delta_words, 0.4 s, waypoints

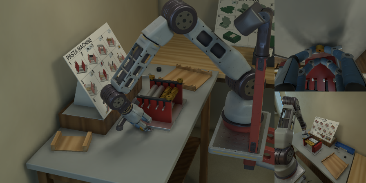R -16 948 1524, 43 77 47, -73 0 68, 18, tips 18 -18 147, 18 17 145, -18 7 145, -18 -7 145. Base. Camera 976, -2 46 89, 100 5 0

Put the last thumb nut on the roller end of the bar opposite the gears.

R up 4 near 4 close 15t500517492i500484493m500498499r500502499 B500500500
